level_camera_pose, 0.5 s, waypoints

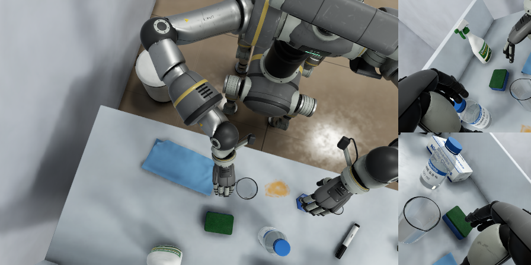R 86 902 21, -1 100 -1, 10 -1 -100, 81, tips 12 -11 103, 18 89 104, 3 90 105, -10 90 102, -23 86 87. L 292 765 -23, -6 100 -3, 74 6 67, 51, tips 13 -8 105, 18 -71 105, 3 -71 105, -10 -72 102, -23 -73 91. Camera 1059, 0 99 17, 100 0 0
R522725255499600499510499400081t500500500i500500500m500500500r500500500l500500500 L573691244494600497574506567051t500500500i500500500m500500500r500500500l500500500

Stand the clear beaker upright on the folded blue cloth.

R540730246499600500511500401081m501499501l500502500 L593691234500600499569501572051m500499500
